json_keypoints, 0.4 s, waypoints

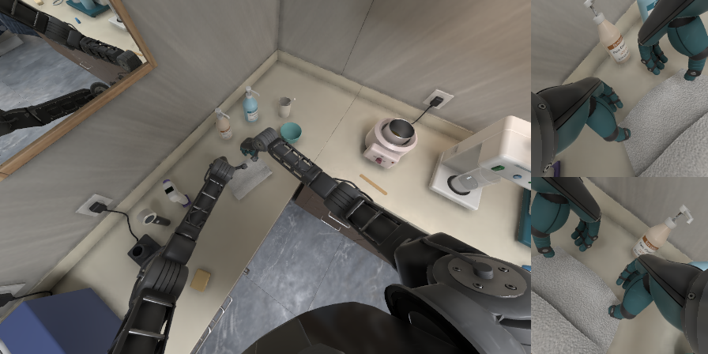R 641 -136 925, -8 -3 -100, 89 45 -8, 45, tips 15 17 124, 21 77 126, 4 77 125, -12 78 121. L 606 -6 924, -7 -3 -100, -100 -5 7, 45, tips 15 -17 125, 21 -77 126, 4 -77 125, -12 -77 121. Base. Camera 213 -24 1696, 35 -16 -92, -41 -91 0
{"right": {"points": [650.6, -132.5, 1044.1, 612.2, -150.6, 927.2, 670.2, -121.4, 921.8], "thumb": [14.7, 16.7, 124.2], "index": [20.7, 77.0, 125.6], "middle": [3.9, 76.8, 125.1], "ring": [-12.2, 77.6, 121.5]}, "left": {"points": [614.3, -2.9, 1043.9, 573.8, -7.7, 926.5, 638.7, -4.1, 922.0], "thumb": [14.6, -16.7, 124.6], "index": [21.2, -76.9, 125.6], "middle": [3.8, -77.0, 125.2], "ring": [-12.3, -77.4, 121.3]}, "base": [0.0, 0.0, 0.000]}

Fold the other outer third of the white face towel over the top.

{"right": {"points": [652.5, -133.6, 1020.0, 614.4, -151.2, 903.0, 672.1, -122.2, 897.9], "thumb": [14.8, 17.1, 124.2], "index": [20.6, 77.1, 125.6], "middle": [3.9, 77.2, 125.7], "ring": [-12.1, 77.7, 121.5]}, "left": {"points": [615.4, -4.4, 1019.4, 575.1, -9.2, 901.9, 639.8, -5.7, 897.5], "thumb": [14.7, -16.8, 124.6], "index": [21.2, -77.2, 124.9], "middle": [3.6, -76.4, 125.2], "ring": [-12.2, -76.9, 121.3]}}
